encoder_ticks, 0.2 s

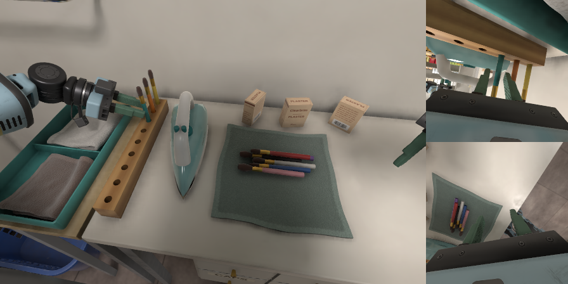R joints 138 62 -93 121 -75 97 -69, 420 -285 1011, 0 0 -100, -79 -62 0, 56. L joints 104 58 -85 76 146 -55 98, 613 278 913, 26 -84 -47, 96 29 0, 30. Torso joints 382. Base. Head 9 49. Camera 201 12 1282, 65 10 -75, 15 -99 0
3622,2756,987,3423,1196,3154,1265,56,3226,2712,1086,2916,3712,1424,3168,30,382,0,0,2048,2147,2601

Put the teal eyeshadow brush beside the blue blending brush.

3622,2756,987,3423,1196,3154,1264,56,3225,2705,1086,2916,3709,1430,3171,30,382,0,0,2048,2149,2601
